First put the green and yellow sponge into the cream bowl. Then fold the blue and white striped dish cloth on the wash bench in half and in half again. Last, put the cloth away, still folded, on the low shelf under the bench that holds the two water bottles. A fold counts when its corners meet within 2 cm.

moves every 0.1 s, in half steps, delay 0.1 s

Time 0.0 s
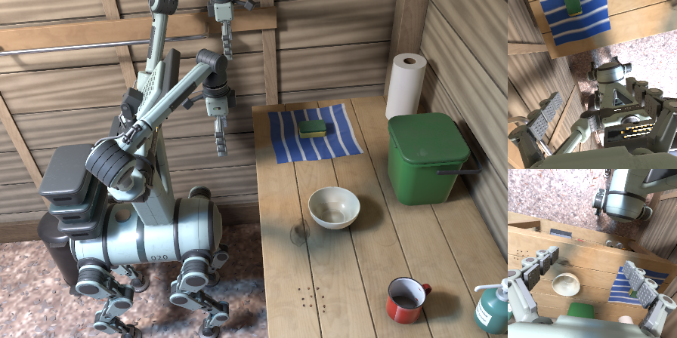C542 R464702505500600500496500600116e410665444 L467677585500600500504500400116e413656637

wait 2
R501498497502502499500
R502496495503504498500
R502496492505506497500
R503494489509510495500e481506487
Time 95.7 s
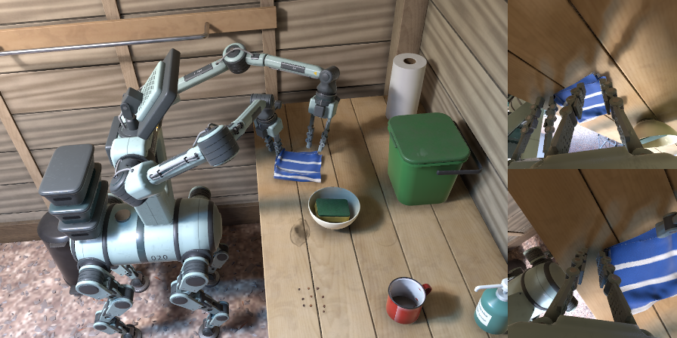C542 R499766570513597523576505435020e464685478 L534760566483596477591507458030e470704620

L508498493513468495500
L507500496513470495500
L509498495513470495500
L509498495513470495500
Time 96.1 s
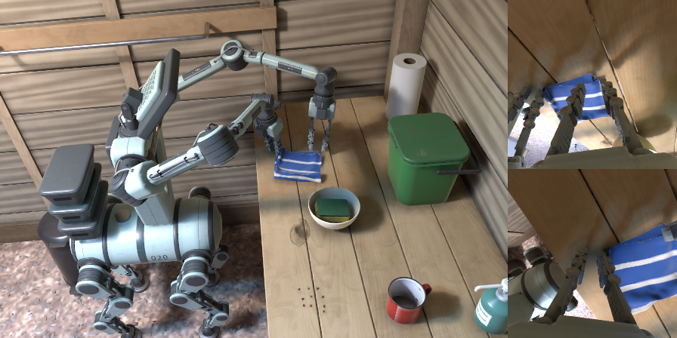C542 R499766569513597523576505435020e464685478 L536760565491599485599506485030e469699617

L507498496513470495500e494478478
L507500496513470495500
L506498494513472495500
L506498494511476496500
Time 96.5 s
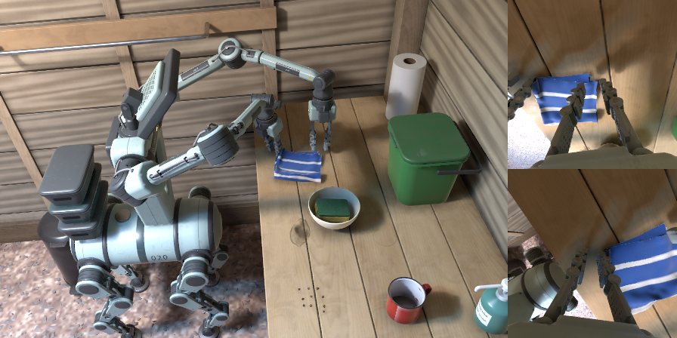C542 R499766570513597523576505435020e464685478 L538759563498600495600503509030e468695612

L505500497508482498500
L504500500503488498500
L503500501502494499500
hold
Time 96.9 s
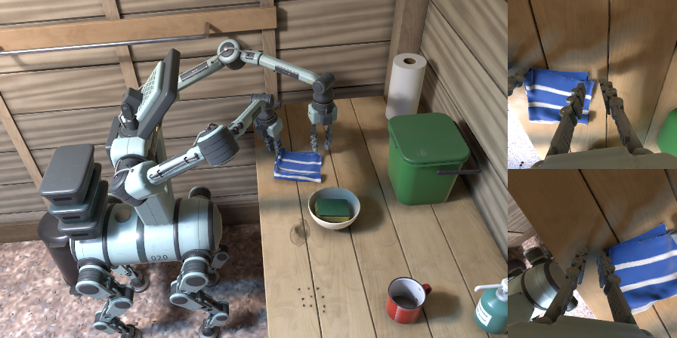C542 R499766569513597523576505435020e464685478 L539759563500600499598500522030e468695610

hold
L506512494
L511524491
L509528492
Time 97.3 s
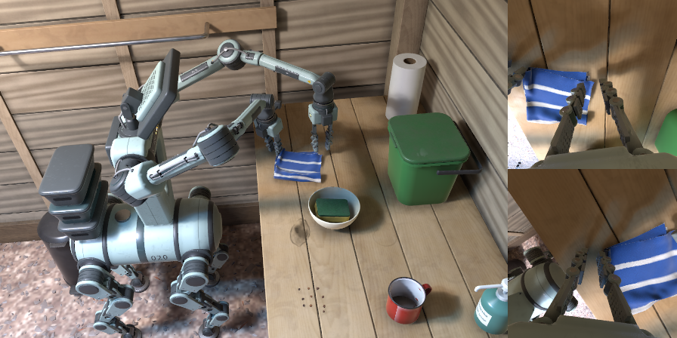C542 R499766570513597523576505435020e464685478 L539760562500600500598500522030e468696609

L506522494
L503516496
L501514497500500500492
L497508499
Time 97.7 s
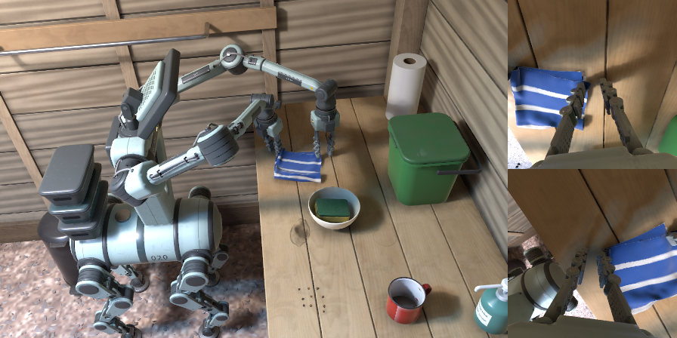C542 R499766569513597523576505435020e464685478 L541765561500600500598500522030e469699607

L493502499500500500484
L492502498
L492502498500500500471
L492502498
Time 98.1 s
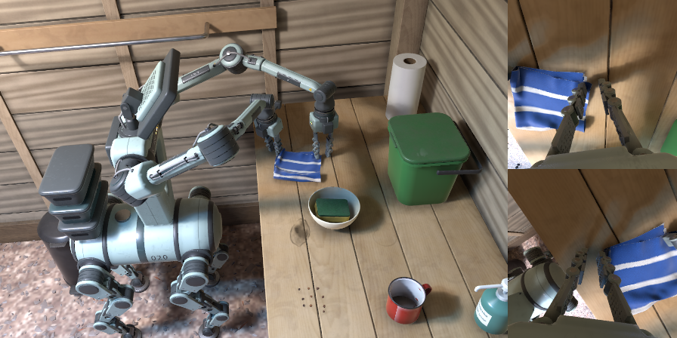C542 R499766570513597523576505435020e464685478 L539766561500600500598500522021e469698608

L492500498
L493498499
L495498498
hold
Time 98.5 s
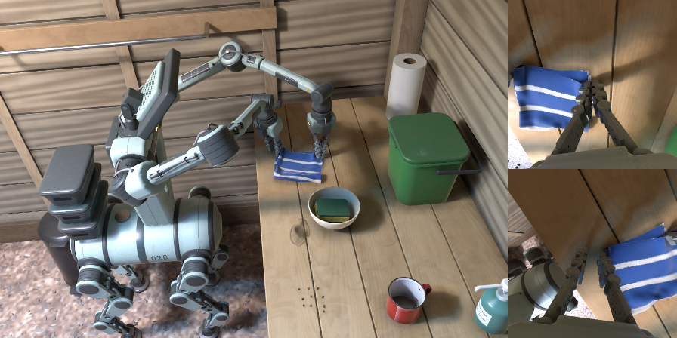C542 R499766569513597523576505435020e464685478 L537766560500600500598500522002e469697610

L500498500
L497484504
L493472508
L487478519500494500500
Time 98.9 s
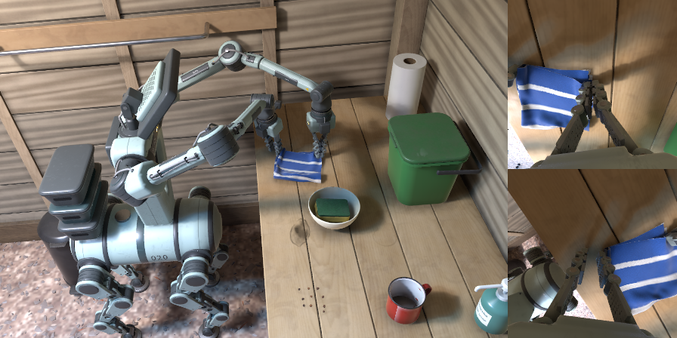C542 R499766569513597523576505435020e464685478 L537764560500600500598500522002e468696610

R500502500 L484494525500488500500
R495488498 L487508521500488500500
R489474497502498499500 L490518515501492502500e494494515
R494470494504494495500 L495522507e498500505
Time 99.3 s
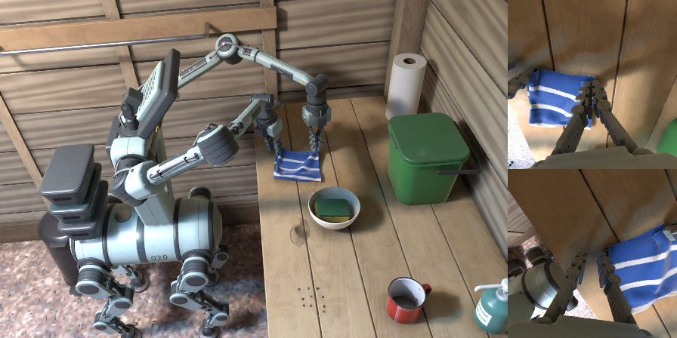C542 R498765569513597523576505435020e464684478 L534762565500600500596500528002e466693616

R502476492509490491500 L498522501e501504502
R511484487514486488500 L500516500
R516484484515482487500
R518484483515482487500
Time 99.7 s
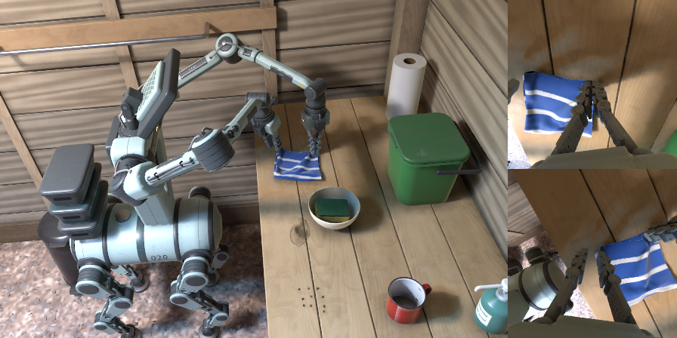C542 R499759567517594530581504441020e461684470 L533766566500600500595500530002e466693616

R519486485515484485500
R514488488512486489500
R509492492508490493500
R507496496
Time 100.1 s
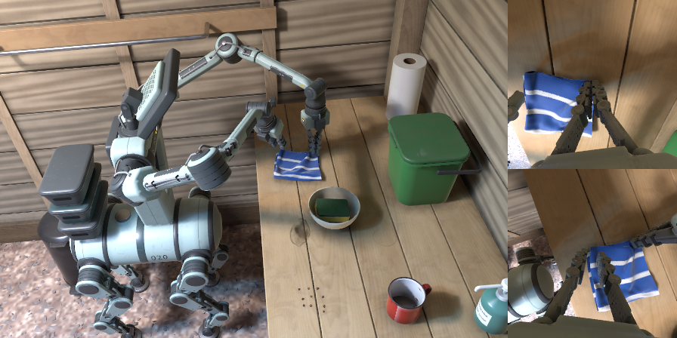C542 R502756564522588542588501453020e459688459 L533766566500600500595500530002e466693616

R502500499
hold
hold
R521510500
R541520500
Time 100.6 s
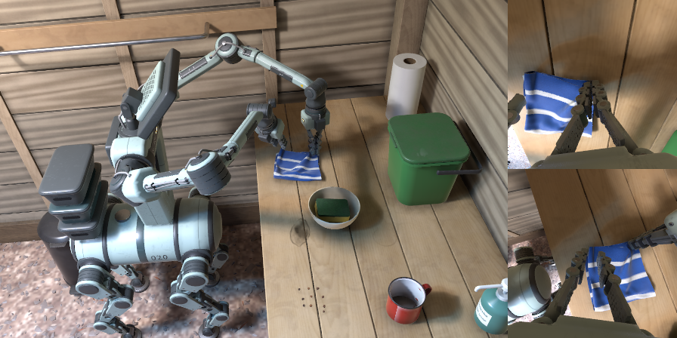C542 R503755564522587544589500454020e459689458 L533766566500600500595500530002e466693616

R543526499
R536528498
R525530500e508510507
R513532499
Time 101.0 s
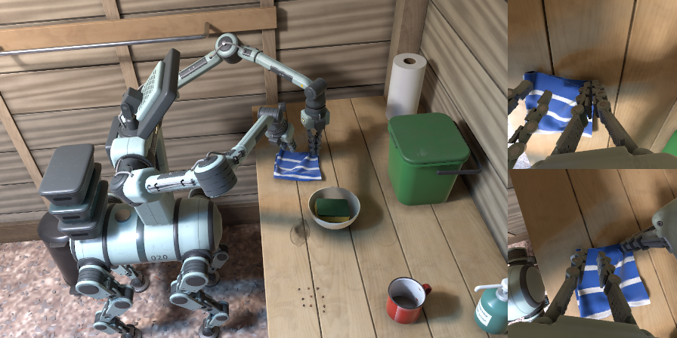C542 R512761563522587544589501454020e463694461 L533766566500600500595500530002e466693616

R503522501501500497500
R497514499
R489506501
R481506504
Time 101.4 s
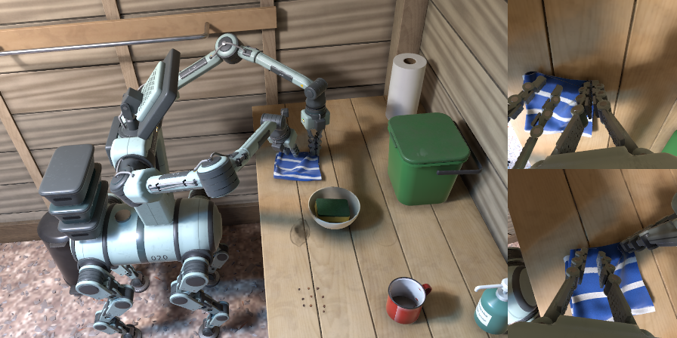C542 R513765563523587544589500454020e464695461 L533766566500600500595500530002e466693616

R477504504
R474504503
R471504505
R469504506
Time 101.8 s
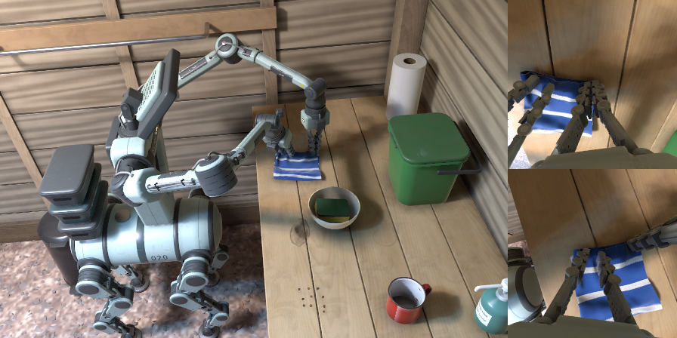C542 R508765564524586544589499454020e463693460 L533766566500600500595500530002e466693616

R467504507
R466504505
R466504505
R466504505
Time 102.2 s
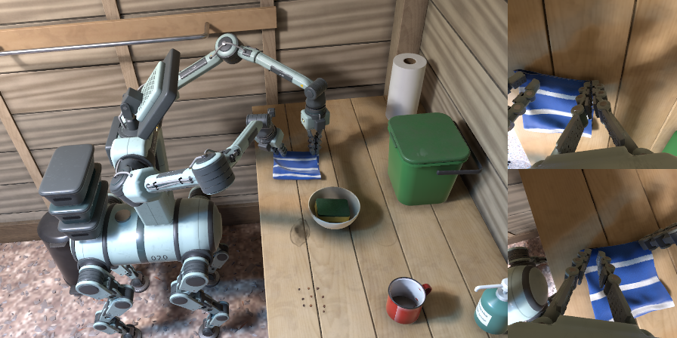C542 R501766565524586544589499454020e461690460 L533766566500600500595500530002e466693616

R472502504
R478500501
R484488500e492488498
R492472498e488486495
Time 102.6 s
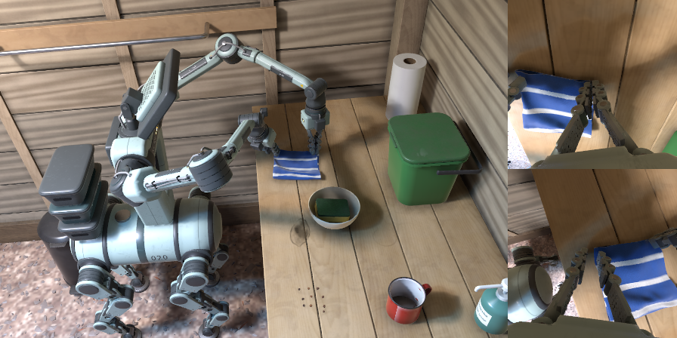C542 R496765566523587544589499454020e460689460 L533766566500600500595500530002e466693616

R495466498e489490492
R495470498e492492493
R497484499e495496496
R500496500e497498499
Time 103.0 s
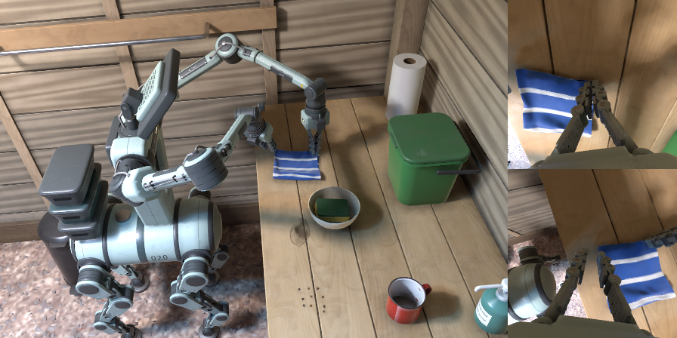C542 R494759566523587544589500454020e458686459 L533766566500600500595500530002e466693616

hold
hold
L502500499
L502496499500500500514
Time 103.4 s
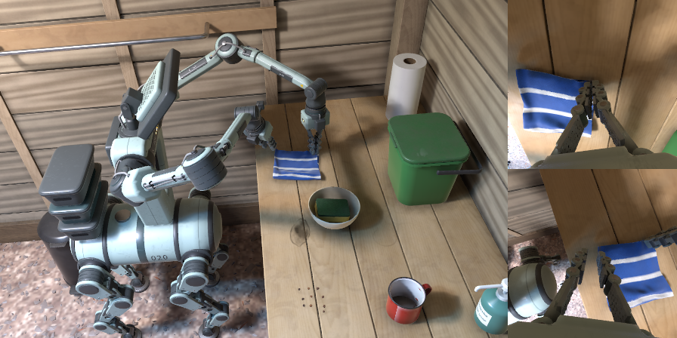C542 R494758566523587544589500454020e457686459 L533766566500600500595500530002e466693616

L503496501
R502500499 L505496502
R505498497497508504500 L508498502
R509496495494516506500 L508498502
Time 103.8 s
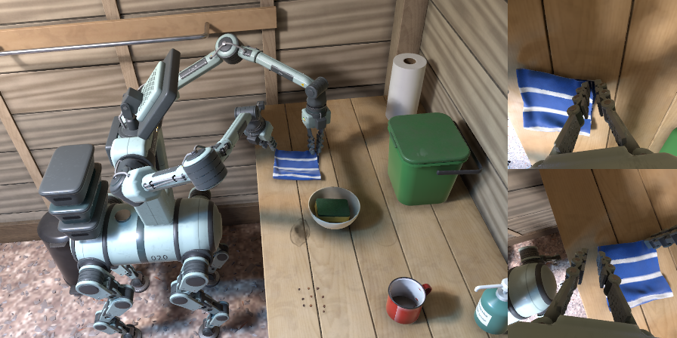C542 R494758565523587544588500453020e457686459 L534765566500600500595500530015e466693616

R513494495491520508500 L505494502
R517492493490526510500 L503488501
R518492492490530510500 L502472503
R518492492487530510500 L505454509
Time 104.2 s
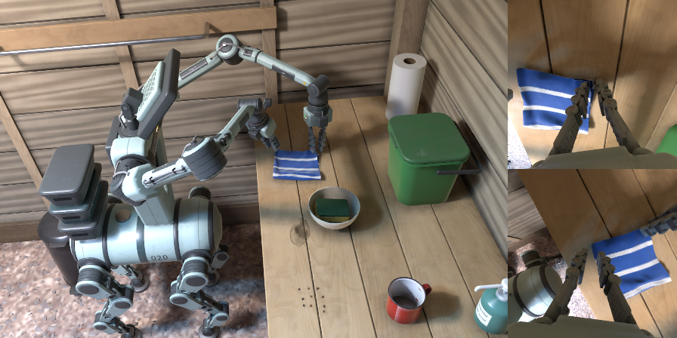C542 R498757564524592532577502436020e457681466 L535762566500600500595500530016e466693615

R518494495487528510500 L510444522499504498500
R519494496487528510500 L515446540500512496500
R520496495487530510500 L524454562500520496500
R520496495490530510512 L529460580501524493500
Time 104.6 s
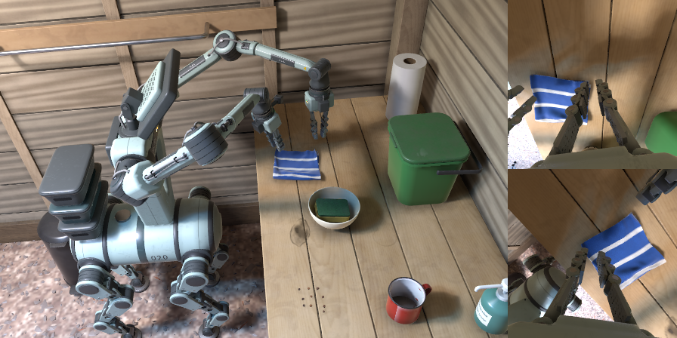C542 R502755563522596517560501420020e458678475 L539750575502600500598498521016e464690619

R524496498492530511500 L530466586501526493500e487494537
R527496499495530512500 L530464586501526493500
R531498501497530511500 L532464585501526493500
R531500503497530511500e510502538 L530466586500528491500
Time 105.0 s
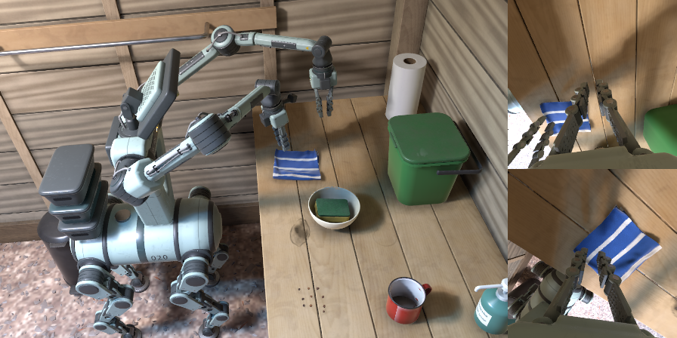C542 R508754562515598509540502408028e460678483 L546741595508600498600492501016e462690626

R532502505497530511500 L530468586500528491500
R531502506496530509500 L530466586502526492500
R532504505497532511500 L531466584502526492500
R532504507497532511500 L528468578501524493500
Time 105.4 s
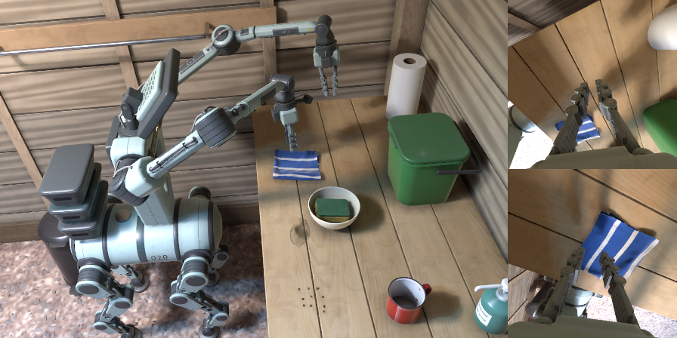C542 R514755563509600503519502402032e462679489 L551735612513599496598486483016e462692630

R532504507496530509500 L523476561502518495500
R529502507498528508500 L514486538503512496500
R524502505499522507500 L507494517501506497500
R515502506498514505500
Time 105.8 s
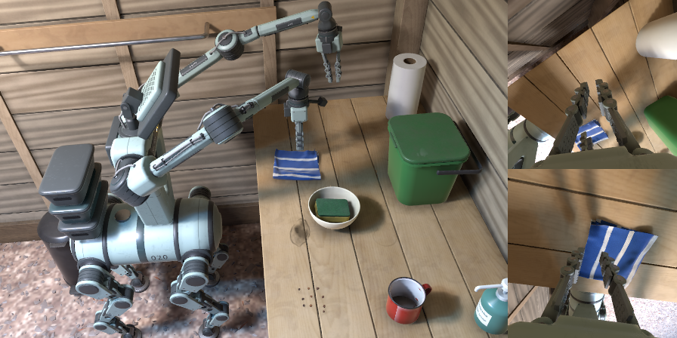C542 R521755565501600500497501400032e466684498 L556730624516599494594483471016e464695628

hold
R502500499
hold
hold
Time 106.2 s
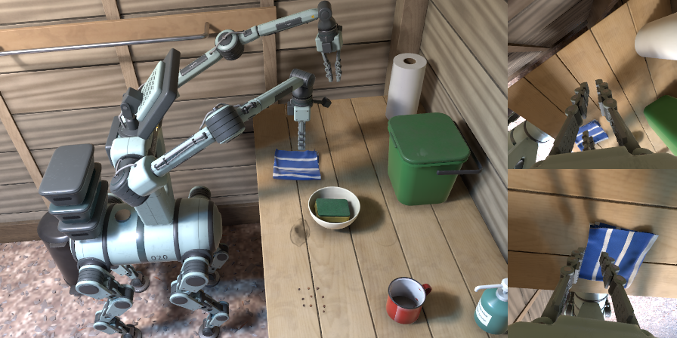C542 R522755565499600500493500400032e467686501 L556730624517598494594482470016e464695628

R510512501500500500468
R518524504
R524530505
R525526504
